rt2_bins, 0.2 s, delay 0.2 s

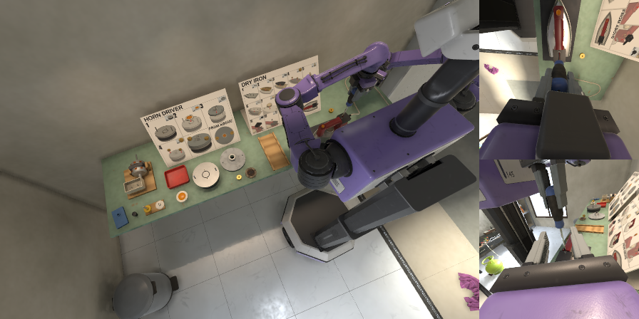R 371 -240 241, -39 92 -6, 92 39 0, 43. L 335 -155 285, 0 1 -100, 98 -19 0, 29. Base. Camera -103 511 1108, 42 -11 -90, -42 -90 -9

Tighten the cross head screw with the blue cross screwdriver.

0 128 128 128 128 128 128 138 128 127 128 128 129 196 191 128 128 128
